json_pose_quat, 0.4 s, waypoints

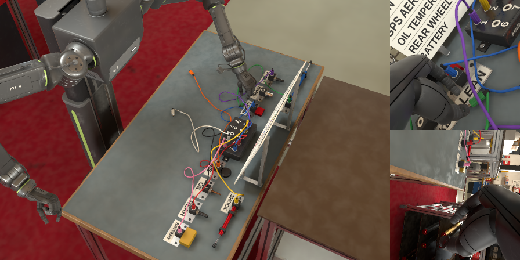R 156 -554 123, 44 -55 -71, 78 62 0, 12, tips 13 22 105, 13 57 105, 6 36 62, -8 34 56, -18 33 50. L 480 296 46, 0 0 -100, -94 34 0, 8, tips 13 -25 105, 13 -54 105, 5 -37 62, -8 -34 55, -18 -32 50. Base. Camera 900 -897 1381, -31 55 -78, 89 46 -3
{"right": {"position": [0.156, -0.554, 0.123], "rotation": [0.343, 0.402, 0.833, -0.166], "gripper": 0.012, "thumb": [0.013, 0.022, 0.105], "index": [0.013, 0.057, 0.105], "middle": [0.006, 0.036, 0.062], "ring": [-0.008, 0.034, 0.056], "little": [-0.018, 0.033, 0.050]}, "left": {"position": [0.480, 0.296, 0.046], "rotation": [0.003, 0.574, -0.819, 0.001], "gripper": 0.008, "thumb": [0.013, -0.025, 0.105], "index": [0.013, -0.054, 0.105], "middle": [0.005, -0.037, 0.062], "ring": [-0.008, -0.034, 0.055], "little": [-0.018, -0.032, 0.050]}, "base": [0.000, 0.000, 0.000]}

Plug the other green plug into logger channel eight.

{"right": {"middle": [0.005, 0.037, 0.062], "ring": [-0.008, 0.034, 0.055]}, "left": {"position": [0.479, 0.280, 0.010], "rotation": [0.000, 0.578, -0.816, -0.002], "thumb": [0.012, -0.024, 0.104], "index": [0.012, -0.054, 0.105]}}
